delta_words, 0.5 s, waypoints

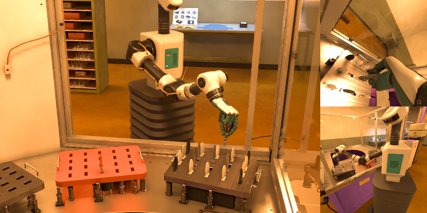R 265 635 1406, -13 95 -27, 85 -3 -53, 2, tips 15 37 124, 24 53 126, 7 54 125, -10 42 56, -22 41 51. Base. Camera 879, 0 35 94, 100 0 0

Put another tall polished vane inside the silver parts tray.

R right 20 down 76 near 3 cw 3 tipright 1 close 2t501515495i498493497m499493496r500500500l501500500 B500500500
